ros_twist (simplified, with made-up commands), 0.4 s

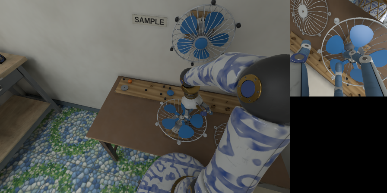R 425 11 956, 3 -30 -95, -3 95 -30, 72, tips 0 -85 146, 20 11 147, -20 11 146. Base. Camera 14 168 1547, 61 14 -78, 23 -97 0

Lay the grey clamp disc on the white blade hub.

twist: {linear: {x: 0.000, y: 0.000, z: 0.000}, angular: {x: 0.00, y: 0.00, z: 0.00}}
gripper: {position: 0.072}
thumb: {thumb_x: 0.000, thumb_y: 0.000, thumb_z: 0.000}
index: {index_x: 0.000, index_y: 0.000, index_z: 0.000}
middle: {middle_x: 0.000, middle_y: 0.000, middle_z: 0.000}
cmd_vel: {linear: {x: 0.003, y: 0.007}, angular: {z: 0.000}}
